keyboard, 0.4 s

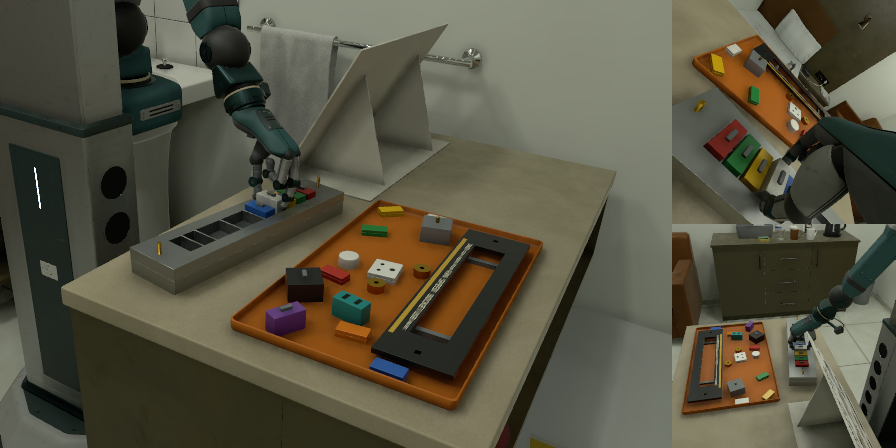R -75 417 971, -7 99 -10, 78 -1 -63, 25, tips 14 19 124, 14 73 125, 7 45 63. Base. Camera 475, 3 43 90, 100 -6 0

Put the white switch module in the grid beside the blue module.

> d1 f4 s2 x15
